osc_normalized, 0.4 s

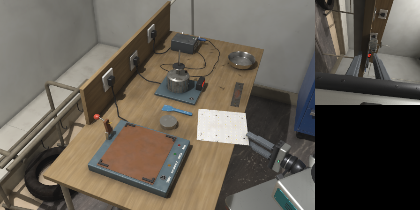R 423 -23 1, 92 39 0, 0 0 100, 35. Camera -278 692 966, 70 -29 -65, -38 -93 1

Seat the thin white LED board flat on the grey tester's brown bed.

[0.081, -0.112, 0.000, -0.004, -0.009, 0.422, 0.45]
